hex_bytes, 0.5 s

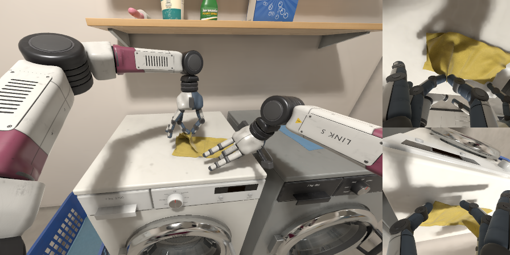R 141 336 400, -32 89 33, -88 -15 -45, 54, tips 0 -36 145, 23 102 130, 0 35 147, -23 102 130. L -4 273 478, 2 99 -12, 99 0 13, 0, tips 0 11 143, 23 -87 142, 0 -7 144, -23 -77 145. Camera 1210, 0 48 88, 100 0 0

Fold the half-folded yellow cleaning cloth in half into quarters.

7828A779980080080088E8008268058008008008008008008008008008007FE800800800800FFF800800800800800800800800800800800800
